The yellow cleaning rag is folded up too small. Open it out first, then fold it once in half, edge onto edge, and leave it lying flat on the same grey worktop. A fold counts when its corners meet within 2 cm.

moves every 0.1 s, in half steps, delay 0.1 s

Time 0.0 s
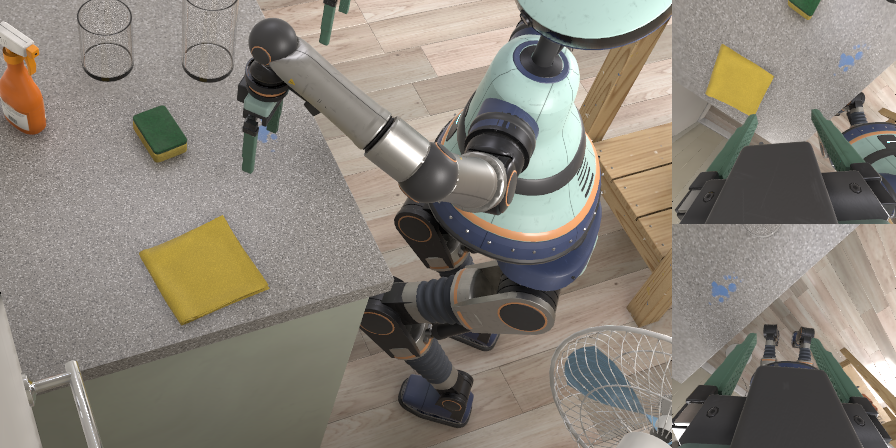C555 R545827576500600500539500592080e607781610 L514815495499600500539500592080e573784465

hold
R500494500 L500496500
R500482500e500482500 L500482500e500482500
R500466500e500464500 L500466500e500464500
R500454500e500456500 L500452500e500454502
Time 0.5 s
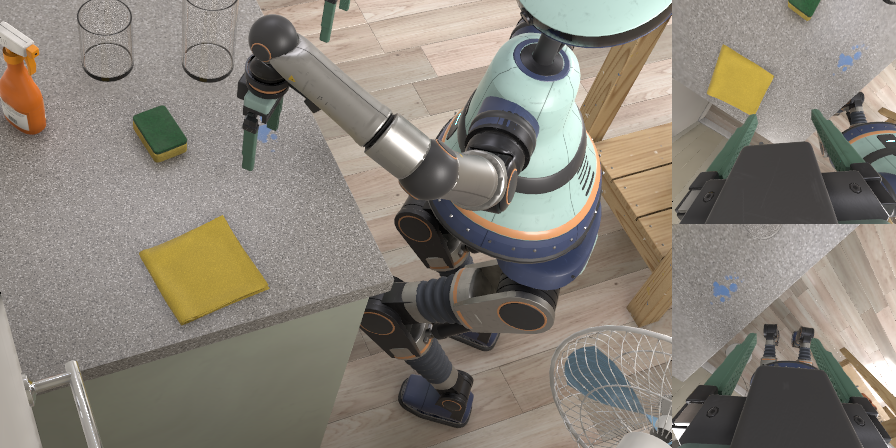C555 R545824576500600500539500592080e606780610 L514812495499600500539500592080e573783465

R500450500e498458498 L500450500e499456504
R500450500e499458496 L500450500e499454504
R500458500e500460498 L500458500e500458500
R500460500e500458500 L500460500e500460500
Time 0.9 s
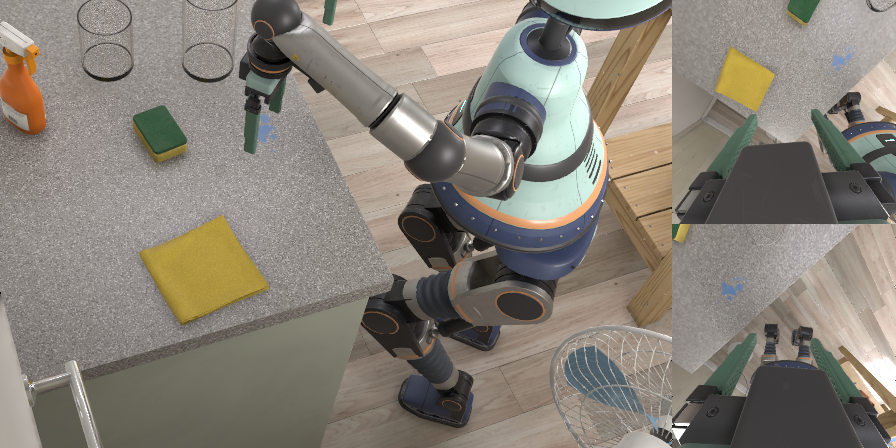C555 R545814576500600500539500592080e606770609 L514802495499600500539500592080e573773466

R500464500e500458502 L500464500e501460496
R500474500e501460506 L500474500e501466492
hold
hold
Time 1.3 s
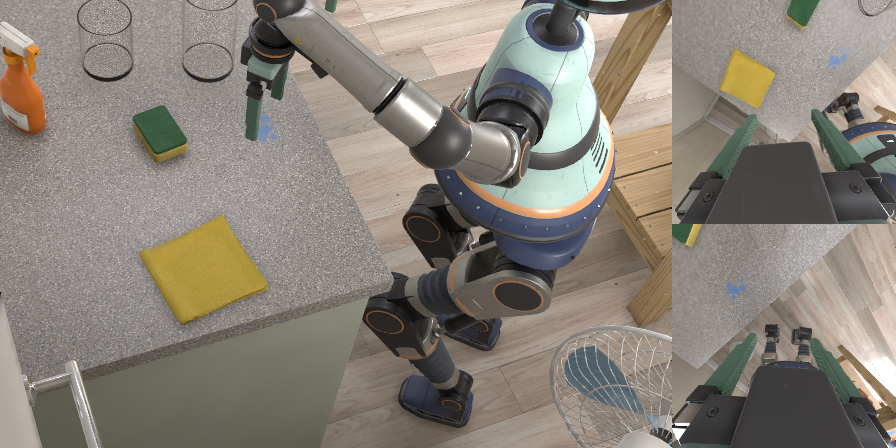C555 R545807576500600500539500592080e607761610 L514795495499600500539500592080e573764465

hold
hold
hold
R502498502 L497518490500506500500
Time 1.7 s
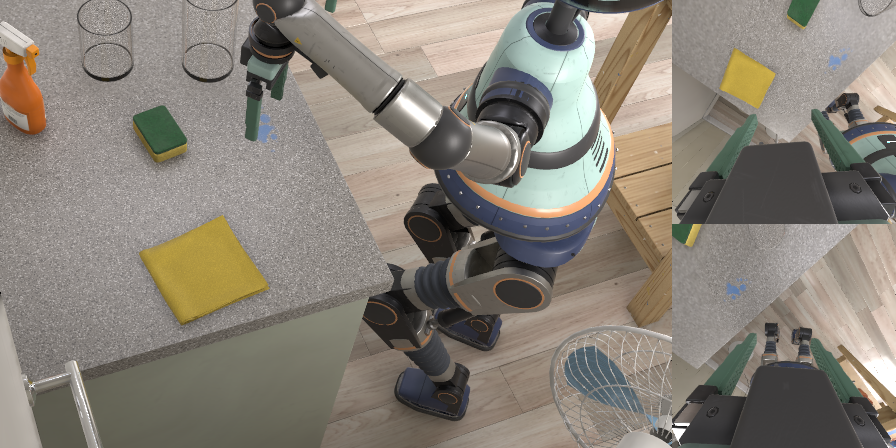C555 R545807576500600500539500592080e607761610 L514795495499600500539500592080e573764465

R505500505 L493540479500512500493
R509500509 L491558466500518500500
R514500514 L490572458500524500490
R518498519 L488582454500528500500
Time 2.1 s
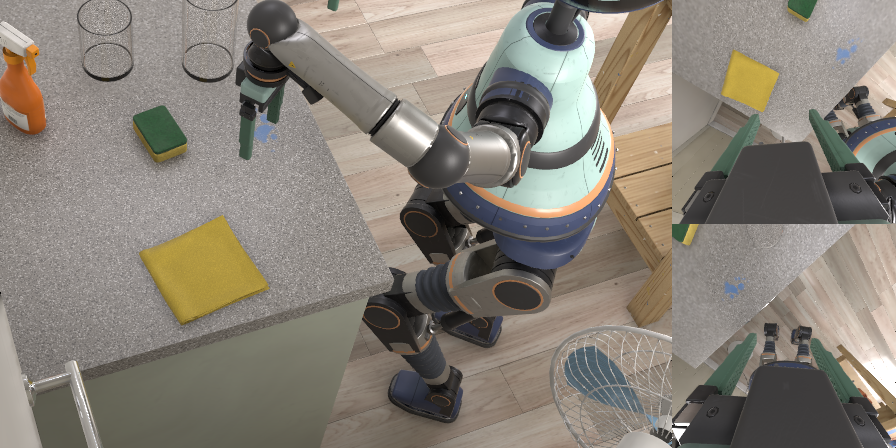C555 R547807578500600500539500592080e608760611 L513805489499600500548500588069e573768460

R521498523 L487588452500530500495
R523500525 L485590451500530500500
R525500526 L485592449500530500494
R523500525 L485590449500530500500
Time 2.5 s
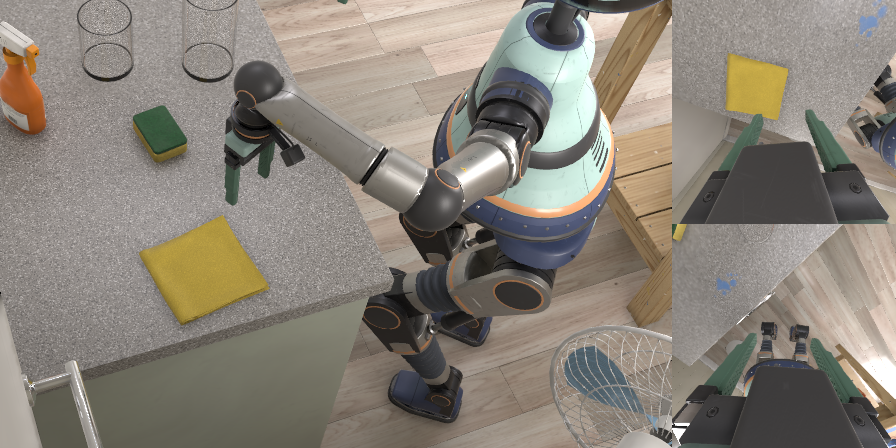C555 R551807582500600499539501592080e612757618 L510824479499600500566500575059e573780450

R521498523 L487590450500528500496
R519498521e522488517 L487586452500528500500
R518500517 L488578456500526500497
R512500512 L491562464498520500500
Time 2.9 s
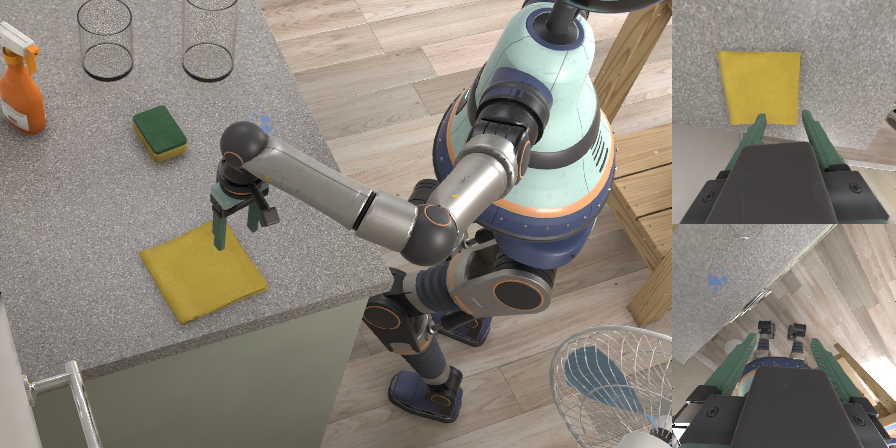C555 R556807587500600499539501592080e616755623 L506843468500600501581500559050e573792443

R507500509 L494546473498514500500
L494524485500508500500
hold
hold
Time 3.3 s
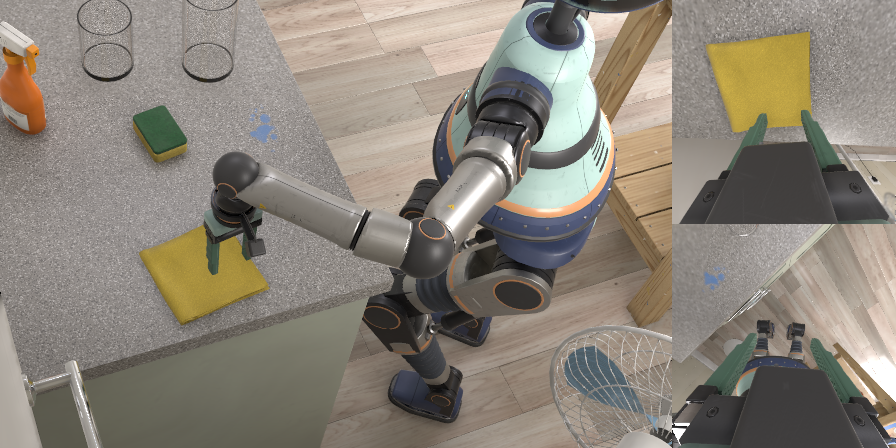C555 R557807589500600499539501592080e618754625 L505851463500600500585500552050e573797441

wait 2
L500500500
L500514502
L497538506
L495556505
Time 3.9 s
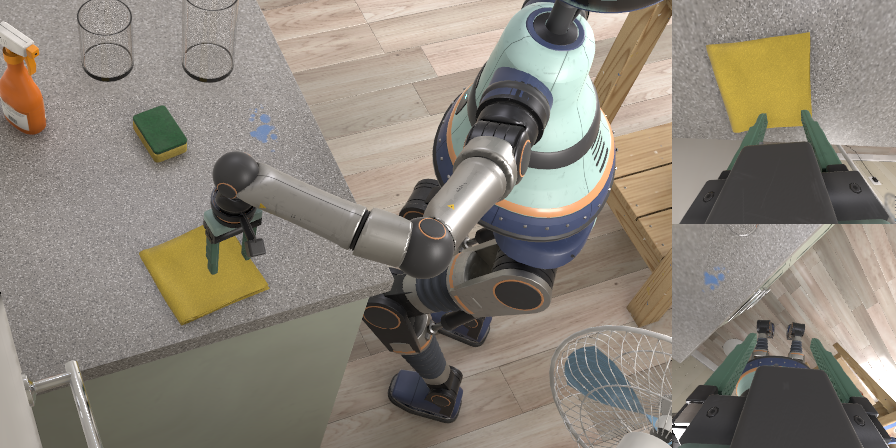C555 R557807589500600499539501592080e618754625 L505852463500600500586500552050e573797441

L493556505
L495544503
L498530502
L500520500
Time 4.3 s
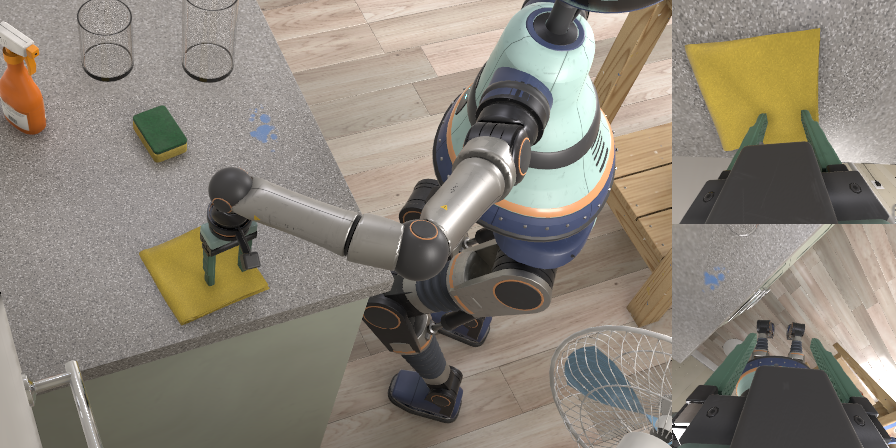C555 R557807589500600499539500592080e618754625 L504862464500600500586500552050e571799441

L500522500
hold
hold
hold
L511514506
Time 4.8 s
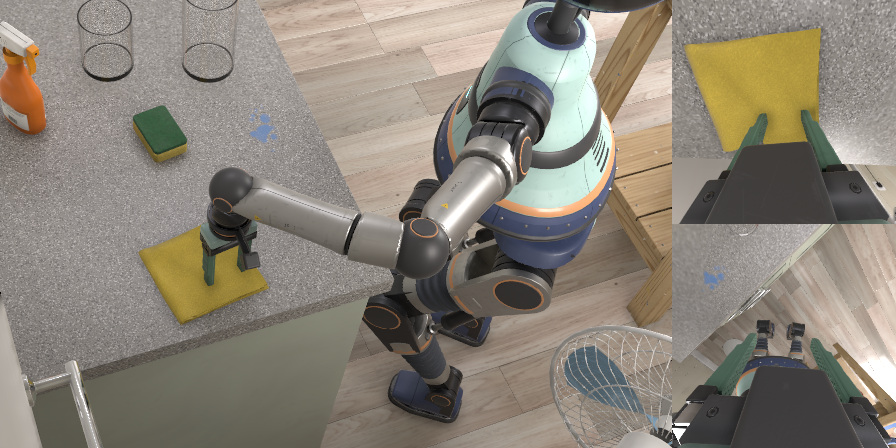C555 R558807589500600499539501592080e618754625 L504862464500600500586500552050e571799441

L525508512
L540506520
L555504526
L564504533
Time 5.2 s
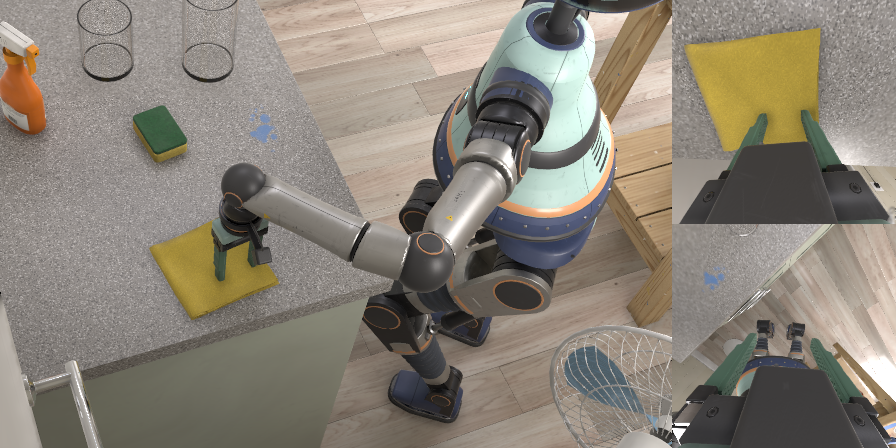C555 R557807589500600499539501592080e618754625 L510862467500600500585500552050e574803439

L567504538
L569504538500502500500
L572502536e518584501
L572502534e520550499
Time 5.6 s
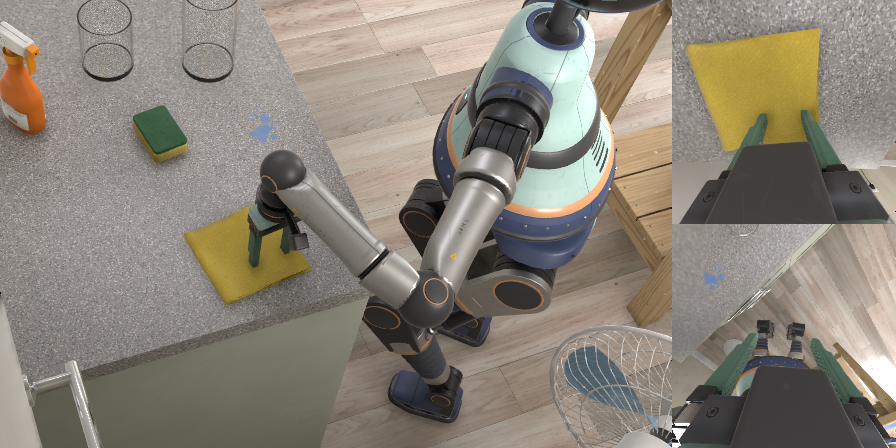C555 R557807589500600499539501592080e618754625 L524863475499600500586501551050e579824436

L570502534e521526495
L566502532e519516495
L557502526e519510493
L546502521e515502494
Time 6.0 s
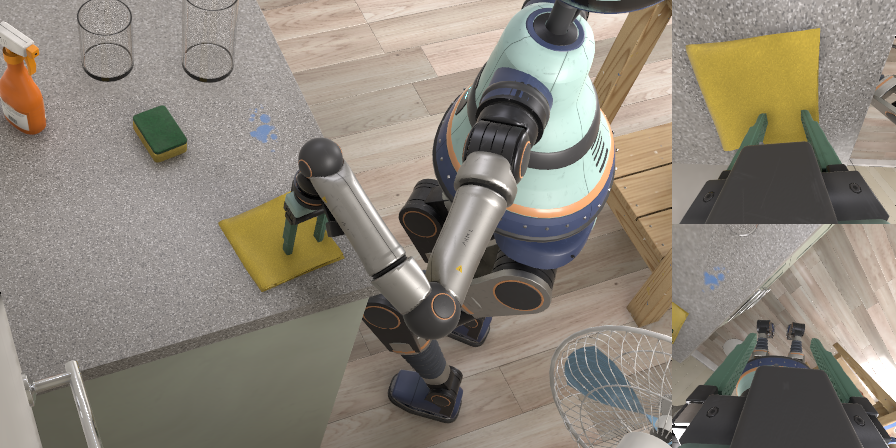C555 R557807589500600499539501592080e618755625 L537863482499600500586501551050e583831435

L536500517500500498497e508494497
L523486511e500482498
L515472508500500500490e499474494
L524470516e492476501
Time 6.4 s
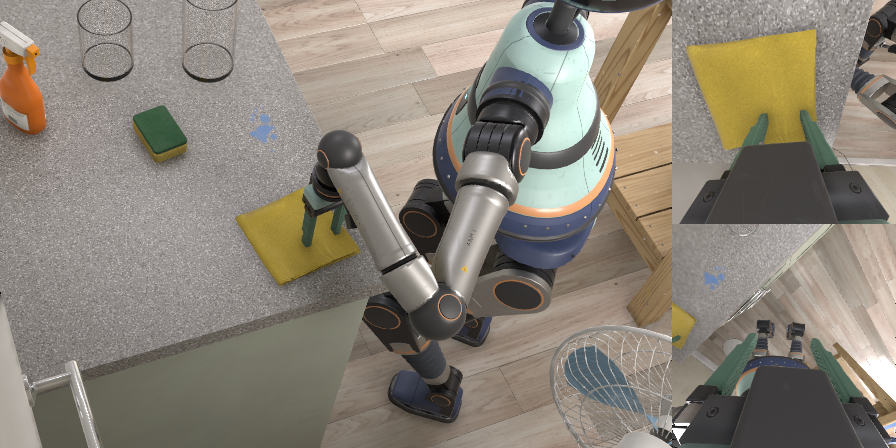C555 R557807589500600499539500592080e618754625 L544861485500600500586500552043e585830434

L537476527500500498490
L540484530
L533492523500500500500
L520496513
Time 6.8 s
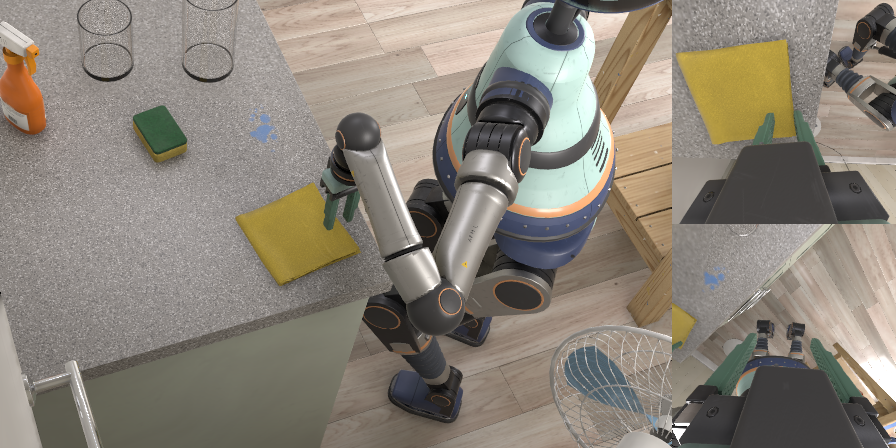C555 R557807589500600499539500592080e618754625 L551856491500600500586500551028e583826434

L507498505
hold
hold
L496520499503498496503
L494538499503498492500
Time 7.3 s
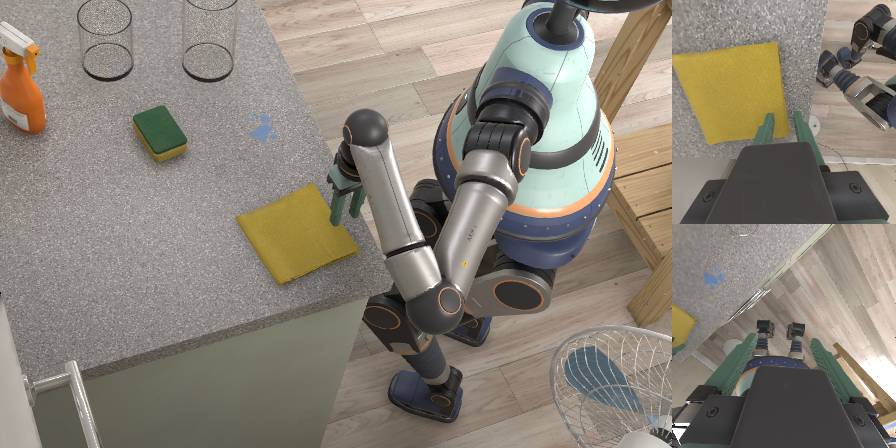C555 R557807589500600499539500592080e618754625 L553856492500600500586500551028e583825434

L496538499503498494500
L498524502
L500512500
L500504500
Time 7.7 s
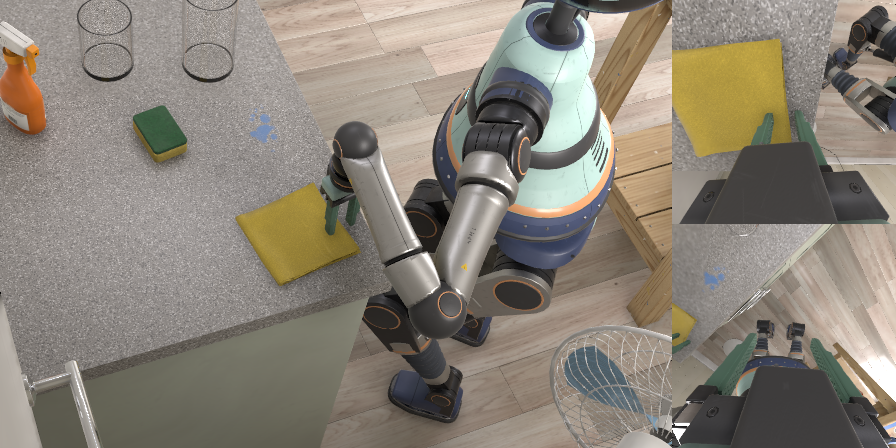C555 R557807589500600499539500592080e618754625 L552863492503600502585496553031e585828434

hold
hold
L493502495500500498481
L485502492500500498469
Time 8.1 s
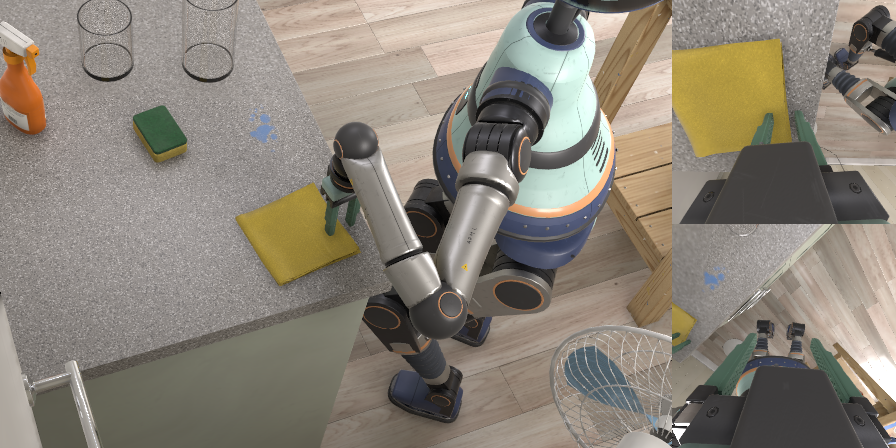C555 R557807589500600499539501592080e618754625 L552863492503600502585497553031e585828434

L487502492
hold
hold
hold
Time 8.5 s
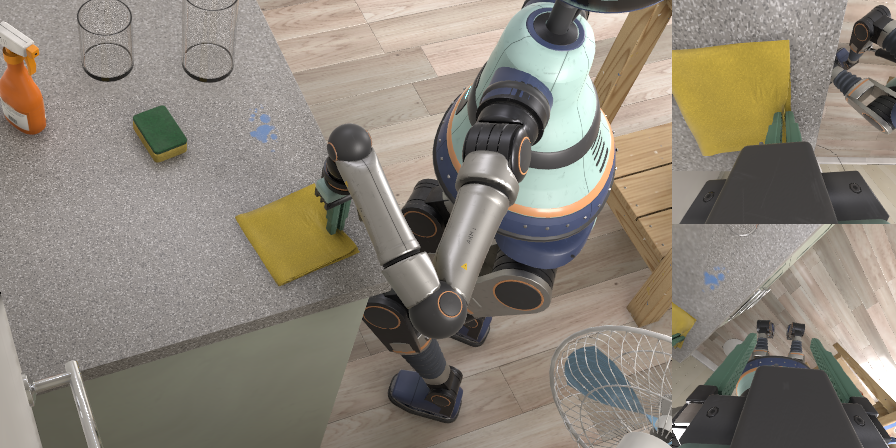C555 R557807589500600499539501592080e618754625 L550862490503600502585496553003e585828434

hold
L502504500
L496494497500500502500
L489480492
L481468489497500504500
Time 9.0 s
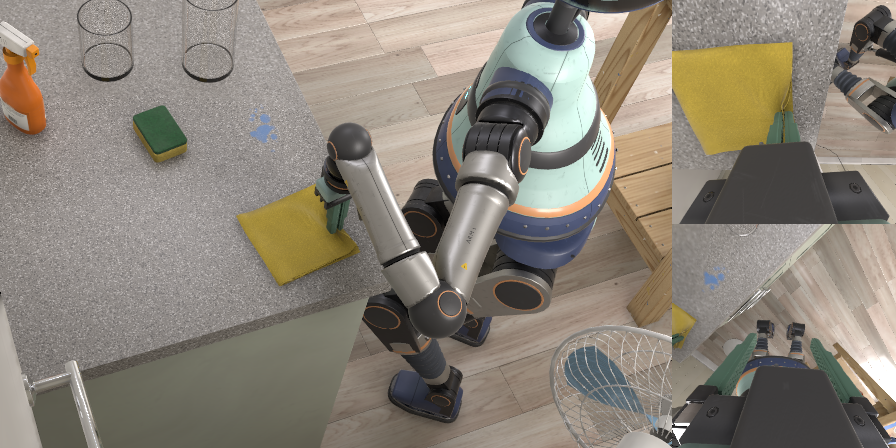C555 R557807589500600499539500592080e618754625 L549862490503600502585497553003e584828434

L481464489495500505500
L489478492
hold
hold
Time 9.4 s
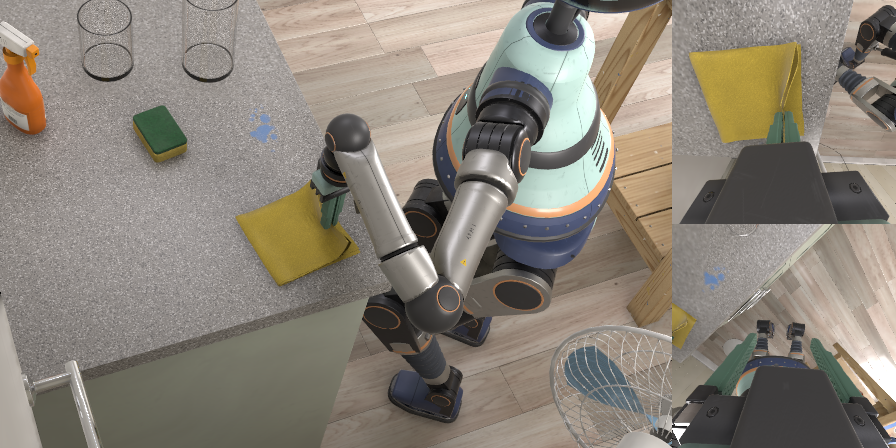C555 R557807589500600499539501592080e618754625 L546856488500600500585500553003e582824434

hold
L485482492
L470466484
L468464481
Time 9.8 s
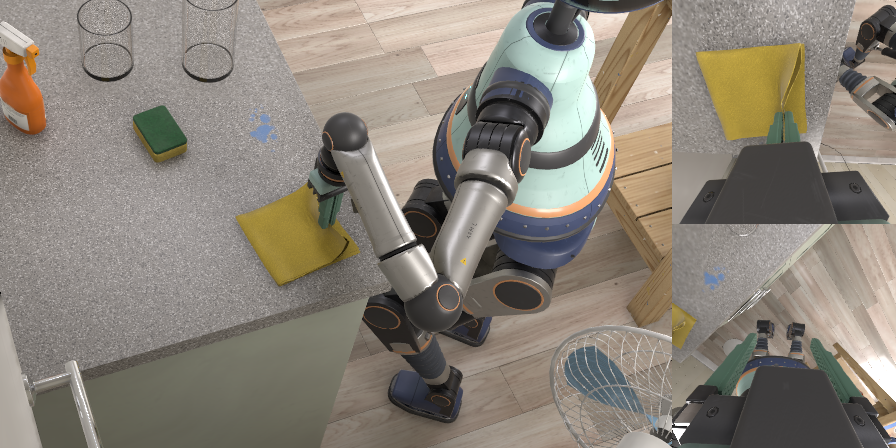C555 R557807589500600499539500592080e618754625 L544853487500600500585500553003e582824434

L474472484
L478476485
L478476485
Re500500500 L478476485e498474500
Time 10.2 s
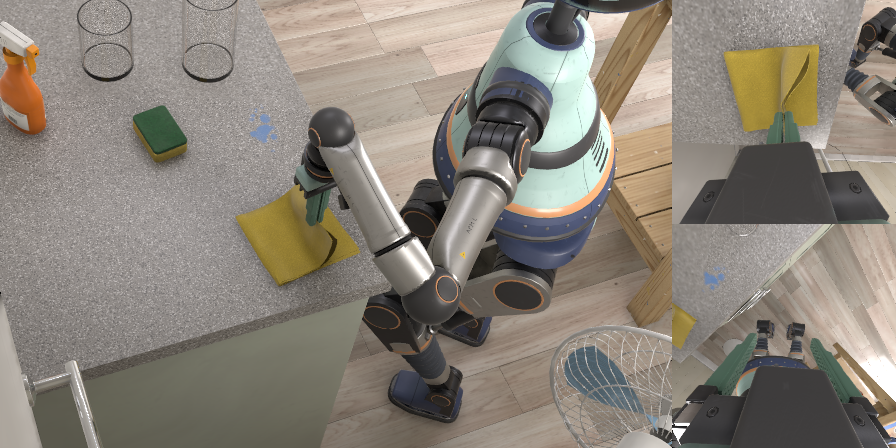C555 R557807589500600499539500592080e618754625 L538847483500600500585500553003e580819435

L484482488e498478500
L485486492e496484499
L489490494500500502500e496490501
L492494497e498496502
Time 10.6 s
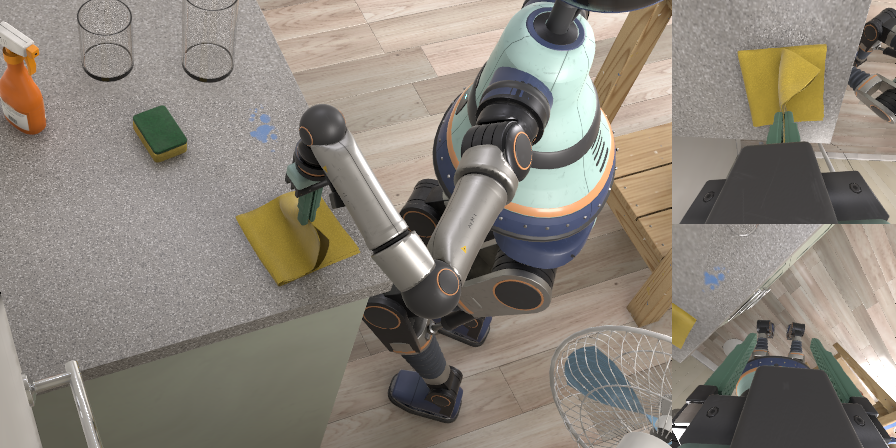C555 R557807589500600499539500592080e618754625 L535843481501600500585499552003e579815435

L494498497e498500502
Le498500502
hold
L500498500
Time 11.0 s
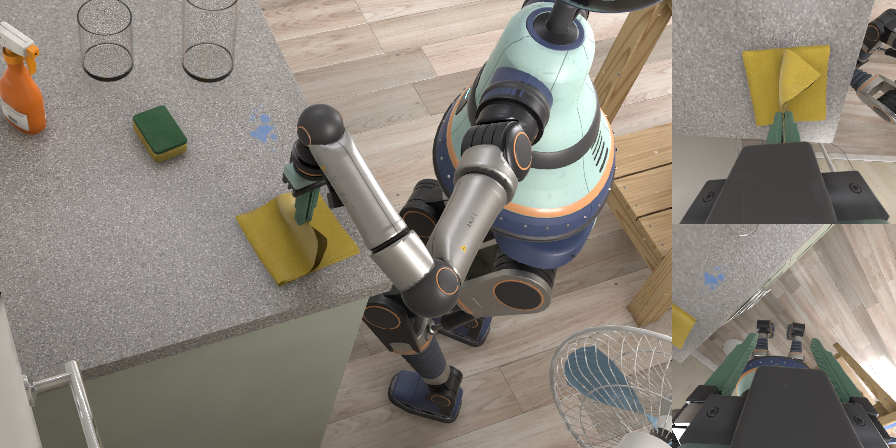C555 R557807589500600499539501592080e618754625 L534842481500600500585500553003e579814435

hold
L500500500
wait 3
L491494493497500506500
L480486487494500513500
L474482486494500517500
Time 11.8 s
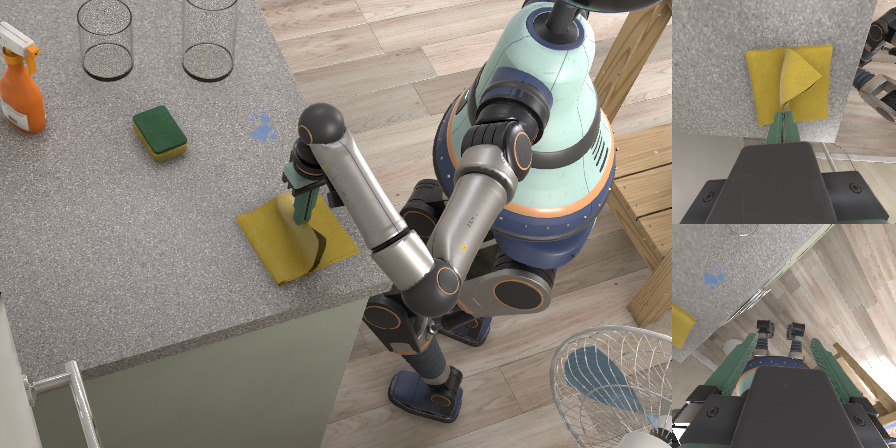C555 R557807589500600499539500592080e618754625 L533841480497600499585503553003e579814435

L468478481493500519500
L452472471490500525500
L437474461490500525500
L428488455
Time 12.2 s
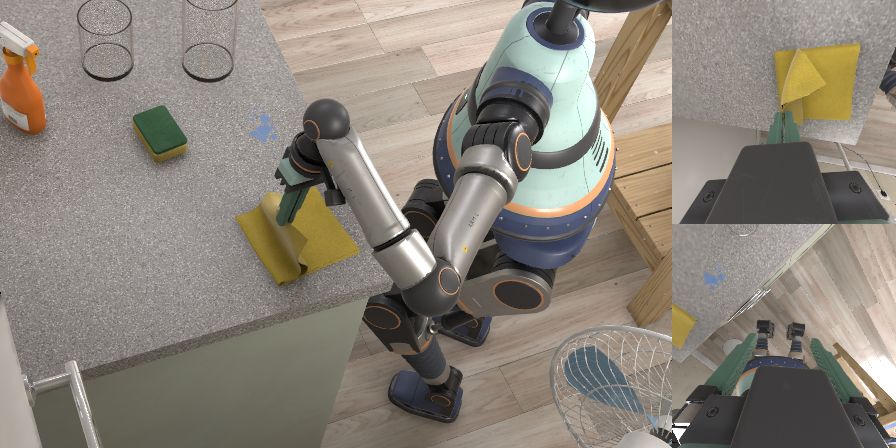C555 R557807589500600499539500592080e618754625 L524836475481598493583520552003e579814435

L426508455498500502500
L428528455503500490500
L433542458506500485500e472482514
L439552463506500483500e469482520
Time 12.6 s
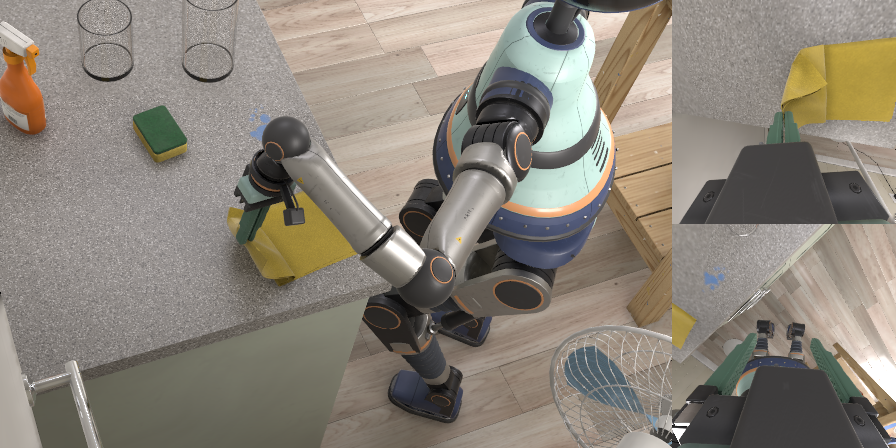C555 R557807589500600499539501592080e618754625 L509839465483598493584518552003e576811437

L442558466506500483500e468472524
L448562468506500485500e466466527
L454562471506500487500e463472531
L465558477503500490500e466480529
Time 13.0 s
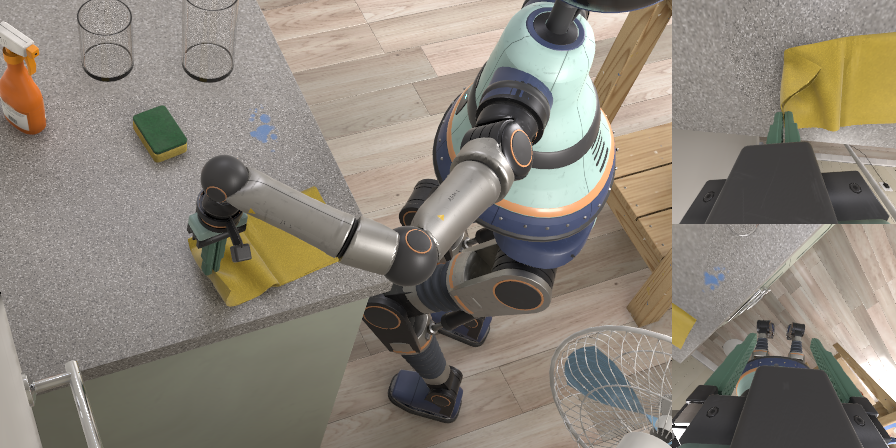C555 R557807589500600499539501592080e618754625 L496851458496600498585505552003e569805442

L474550482503498494500e477486523
L482538487e481488518
L487528492500500498518
hold
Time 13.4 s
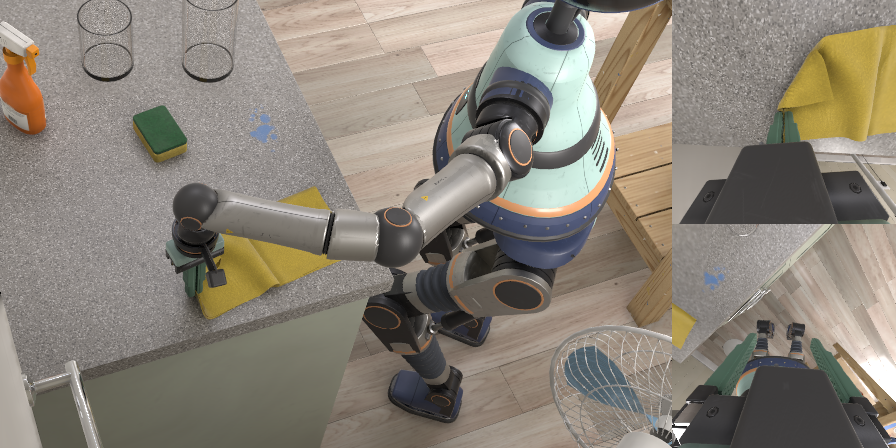C555 R557807589500600499539500592080e618754625 L491861454500600500585500553003e563801447

L498504500
hold
L496498497500498500504
L485492490500498502500
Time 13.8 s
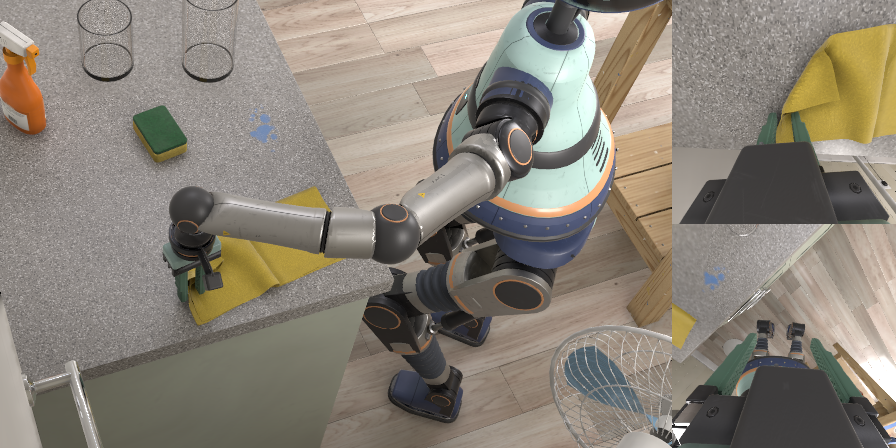C555 R557807589500600499539501592080e618754625 L491862454500600500585500553024e562801448

L478480485499494504503
L484466488499482506500
L498464488499474506500
L515476482500470502500
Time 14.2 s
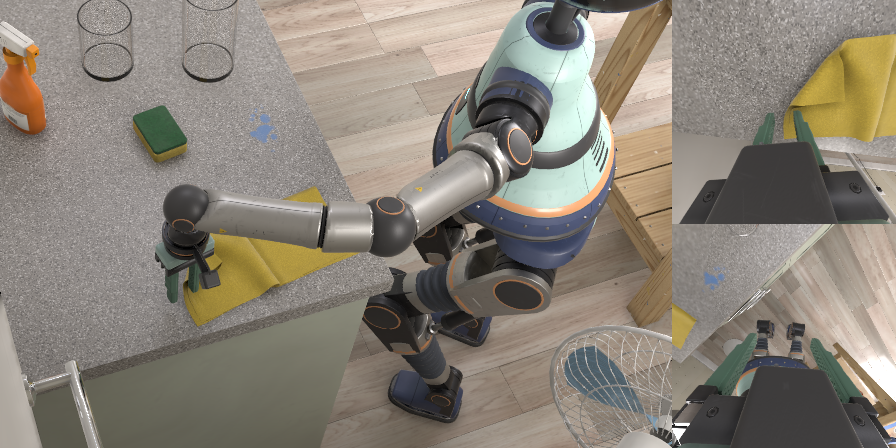C555 R557807589500600499539500592080e618754625 L487858452498600499581502558028e560799450

L530490474500470498500
L538500471500470498500
L541506469503472496500
L534508473503476496500
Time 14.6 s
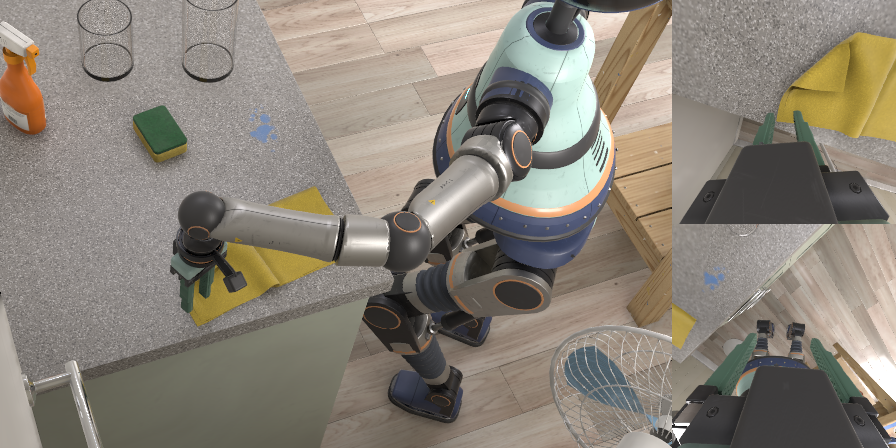C555 R557807589500600499539500592080e618754625 L494855446498600499564502576028e566800445

L527508480501466496500
L514504490500436498500
L505500497500410498500
L500500500500398500500
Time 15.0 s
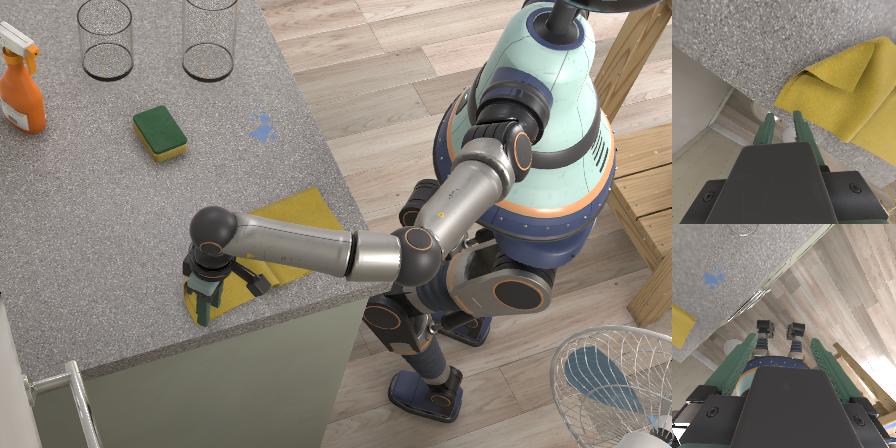C555 R557807589500600499539500592080e618754625 L498856442500600500533500595028e570804441

L500500502498396500500
L500500500500398500500
L500498500500414500500
L500500500500454500500
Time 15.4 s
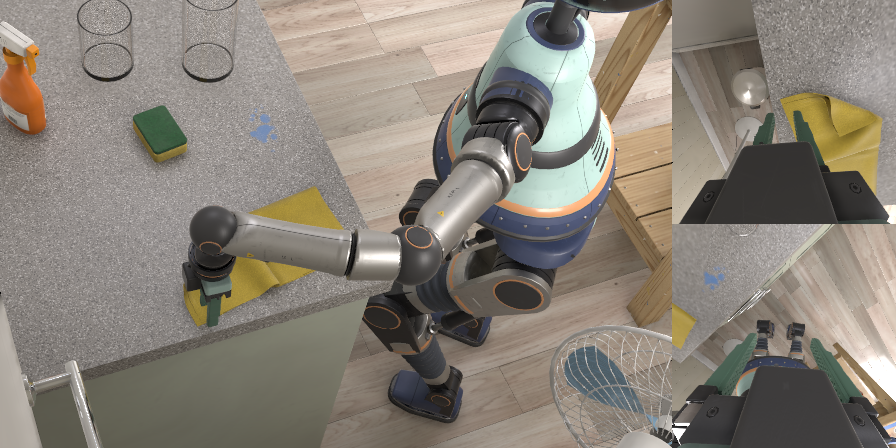C555 R557807589500600499539500592080e618754625 L498856442500600500466500594028e570803441

L500500500500484500500
L500500500500498500500
hold
L500504502
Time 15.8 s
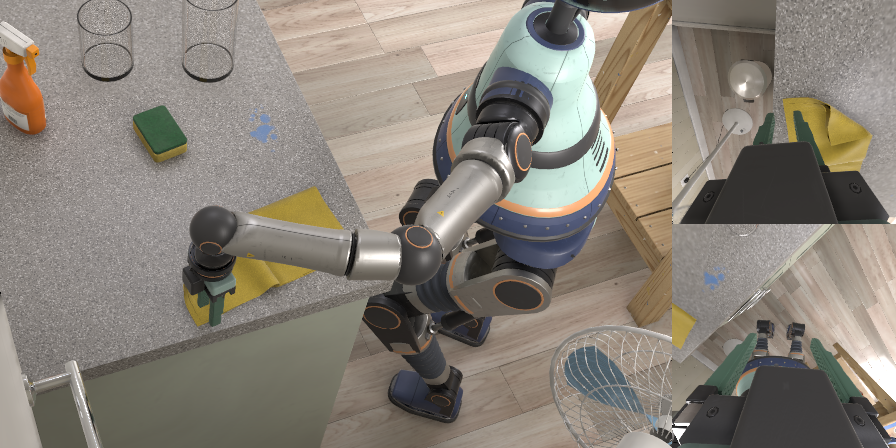C555 R557807589500600499539500592080e618754625 L498856442500600500447500585028e570803441

L501516504498498498500
L505526505496496497497
L505526505498496500500
L503524505498496500500
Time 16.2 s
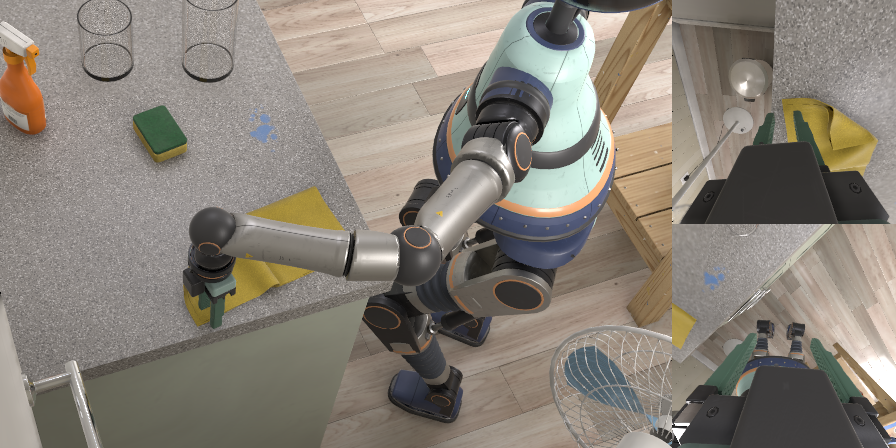C555 R557807589500600499539500592080e618754625 L499860443501600498446502584025e570804441

L502522502
L500518500
hold
hold
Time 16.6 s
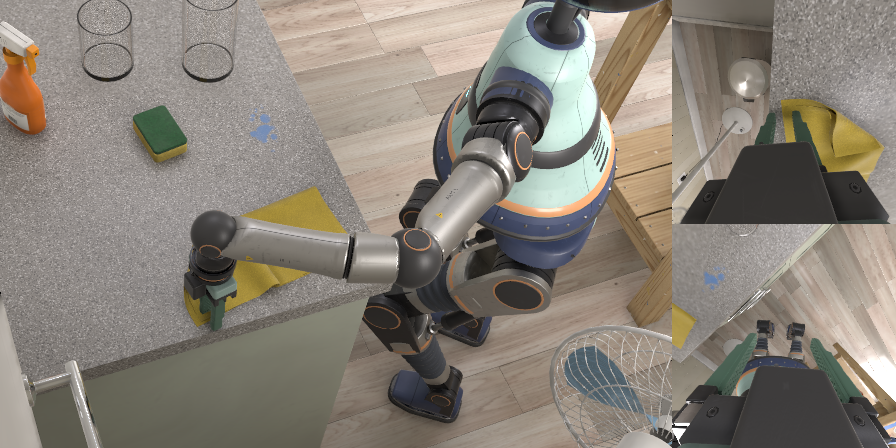C555 R557807589500600499539501592080e618754625 L499863443501600498445502583024e570805441

hold
L497506506500500498488
L493504509500500498476
L495502507
hold
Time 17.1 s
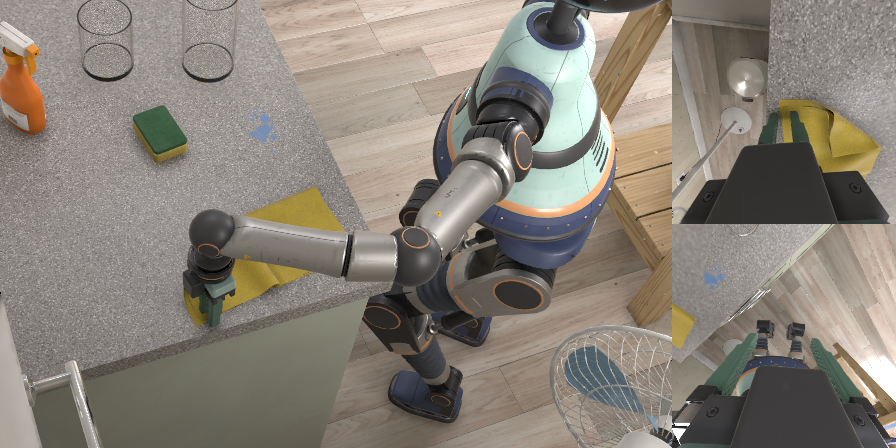C555 R557807589500600499539501592080e618754625 L498863445501600498445502583014e569804442

hold
L500504500
L495492505
L492478511502500500500
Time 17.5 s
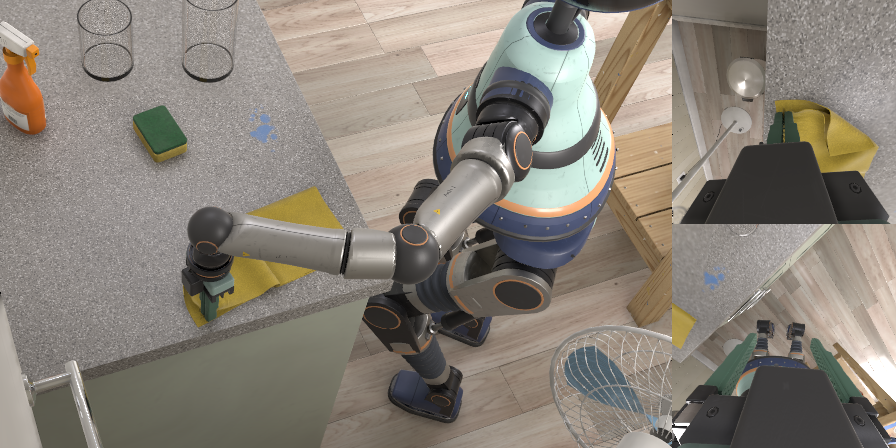C555 R557807589500600499539501592080e618754625 L498862445501600498445502583002e569804442

L488466516504500503500
L487462518
L492476511502500502500
hold
